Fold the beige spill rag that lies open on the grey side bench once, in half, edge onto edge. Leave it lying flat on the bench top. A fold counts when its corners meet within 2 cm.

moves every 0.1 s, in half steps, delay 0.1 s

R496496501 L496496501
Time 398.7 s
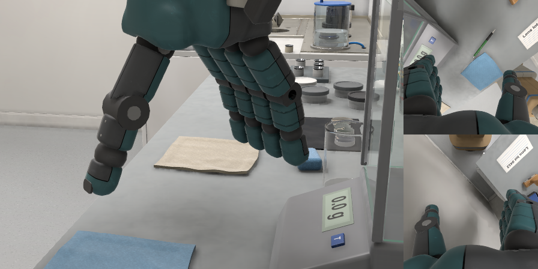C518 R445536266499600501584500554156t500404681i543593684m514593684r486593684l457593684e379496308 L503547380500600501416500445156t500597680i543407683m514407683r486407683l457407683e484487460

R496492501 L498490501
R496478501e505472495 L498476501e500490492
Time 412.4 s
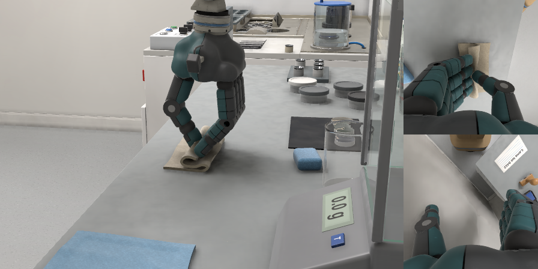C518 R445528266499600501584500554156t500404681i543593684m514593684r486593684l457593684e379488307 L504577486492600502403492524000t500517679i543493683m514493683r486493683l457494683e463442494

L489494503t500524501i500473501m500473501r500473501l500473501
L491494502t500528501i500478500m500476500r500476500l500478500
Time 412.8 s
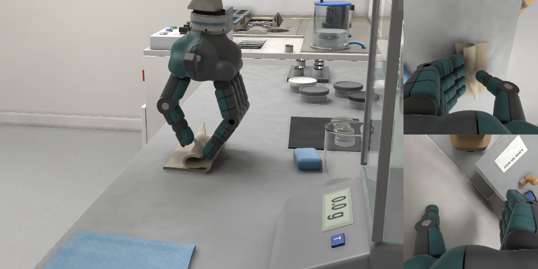C518 R445528266499600501584500554156t500404681i543593684m514593684r486593684l457593684e379488307 L503577487492600502403492524043t500537680i543468684m514468684r486468684l457468684e463441494

L496492501500500502500t500505500
L494490501501500506500
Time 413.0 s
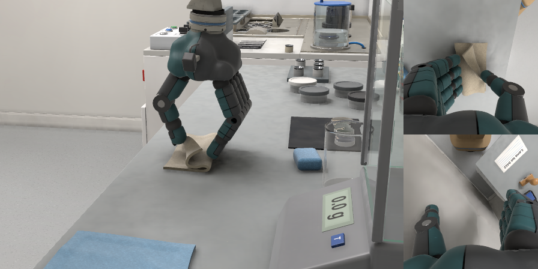C518 R445528266499600501584500554156t500404681i543593684m514593684r486593684l457593684e379488307 L503577487492600502403491524052t500541681i543463684m514463684r486463684l457463684e463441494

L487484503503500511500
L478478505504500517500
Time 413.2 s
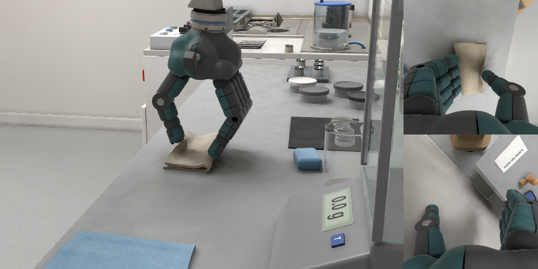C518 R445528266499600501584500554156t500404681i543593684m514593684r486593684l457593684e379488307 L502576487489599502403489523053t500541680i543462684m514462684r486462684l457462684e464441493

L460476511506500524500
L448478512507500529500
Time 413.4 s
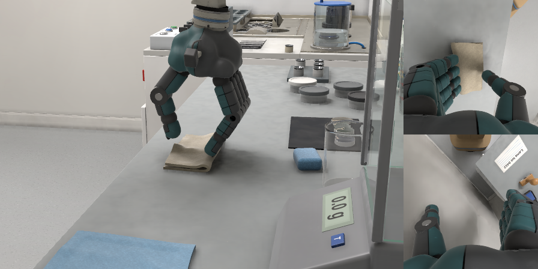C518 R445528266499600501584500554156t500404681i543593684m514593684r486593684l457593684e379488307 L498573488479598505405479523054t500542680i543462684m514462684r486462684l457462684e465440492

L456480512507500531500
L471478509508500533500
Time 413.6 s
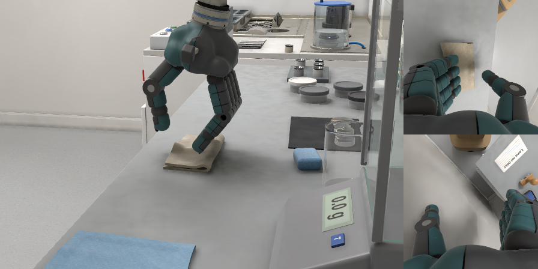C518 R445528266499600501584500554156t500404681i543593684m514593684r486593684l457593684e379488307 L493572489469595508408468522054t500542680i543462684m514462684r486462684l457462684e465441492

L478470507508500535500
L478458505508500535500
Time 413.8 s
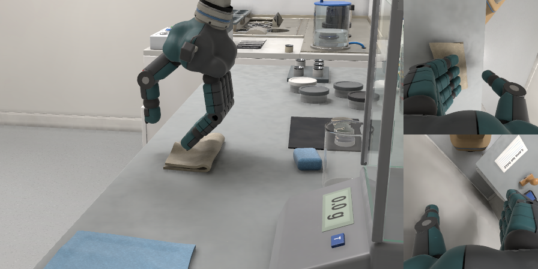C518 R445528266499600501584500554156t500404681i543593684m514593684r486593684l457593684e379488307 L491569490457590510413456521054t500542680i543462684m514462684r486462684l457462684e466446492

L476442505507502531500
L476432505506502524500
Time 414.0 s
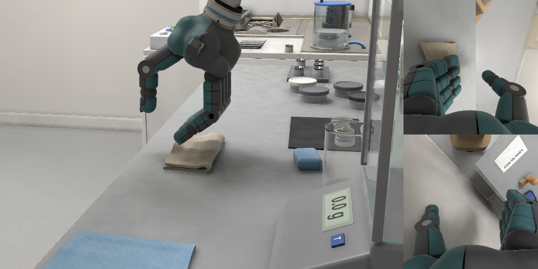C518 R445528266499600501584500554156t500404681i543593684m514593684r486593684l457593684e379488307 L490565490449585512417447520054t500542680i543462684m514462684r486462684l457462684e467447490

L480434505504500515500
L485446504
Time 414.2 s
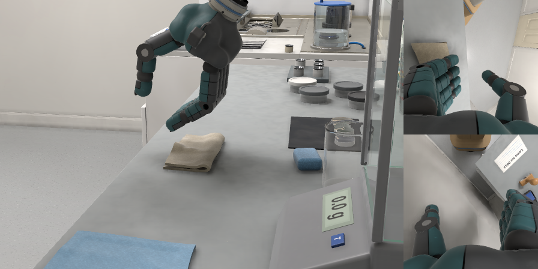C518 R445528266499600501584500554156t500404681i543593684m514593684r486593684l457593684e379488307 L487557490442580514422440519054t500542680i543462684m514462684r486462684l457462684e470441488

L489462503501500502500
L491474502
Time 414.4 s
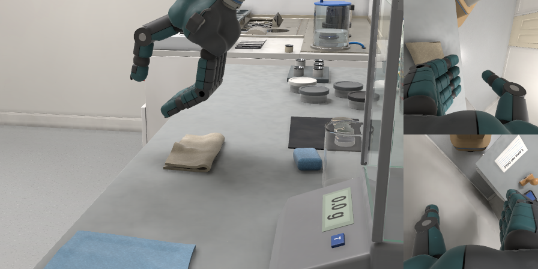C518 R445528266499600501584500554156t500404681i543593684m514593684r486593684l457593684e379488307 L486553491441580514422440519054t500542680i543462684m514462684r486462684l457462684e472435486

hold
hold
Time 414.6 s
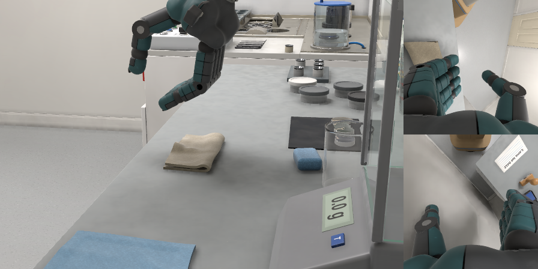C518 R445528266499600501584500554156t500404681i543593684m514593684r486593684l457593684e379488307 L486552491441579515423439519054t500542680i543462684m514462684r486462684l457462684e473433485

L496494501
hold
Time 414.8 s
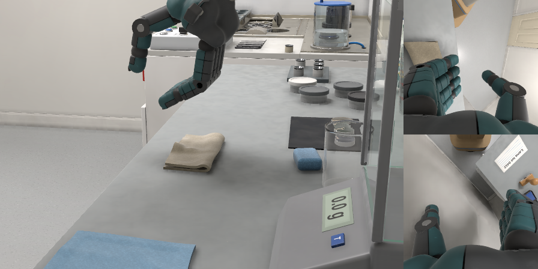C518 R445528266499600501584500554156t500404681i543593684m514593684r486593684l457593684e379488307 L486552491441579514423439519054t500542680i543462684m514462684r486462684l457462684e473434485

hold
hold
L494492501
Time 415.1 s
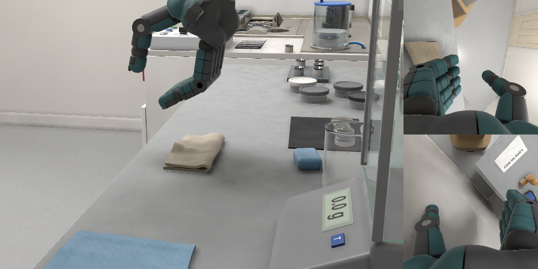C518 R445528266499600501584500554156t500404681i543593684m514593684r486593684l457593684e379488307 L486552491441579515423439518054t500542680i543462684m514462684r486462684l457462684e473433485

hold
hold
